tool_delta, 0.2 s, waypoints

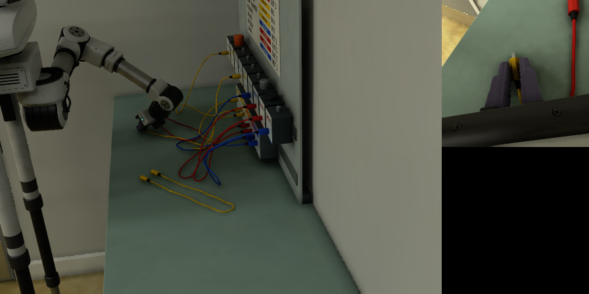R -328 856 1988, -55 64 54, 70 0 72, 13. Base. Camera 871, -3 43 90, 100 6 0

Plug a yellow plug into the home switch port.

R511500492500500500487 B500500500
